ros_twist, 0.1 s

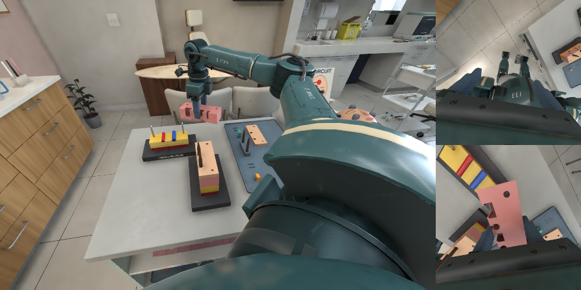R 499 -492 1049, 0 0 -100, 34 -94 0, 56. L 257 130 1387, 0 0 -100, 0 -100 0, 110. Base. Head -52 40. Camera 82 -67 1375, 47 -60 -64, -79 -62 0

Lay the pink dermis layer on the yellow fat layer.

right_twist: {linear: {x: 0.097, y: 0.105, z: -0.001}, angular: {x: -0.02, y: 0.01, z: 0.54}}
right_gripper: {position: 0.042}
left_twist: {linear: {x: 0.000, y: 0.000, z: 0.000}, angular: {x: 0.00, y: 0.00, z: 0.00}}
left_gripper: {position: 0.110}
cmd_vel: {linear: {x: 0.000, y: 0.000}, angular: {z: 0.00}}
head: {pan: 0.00, tilt: 0.00}
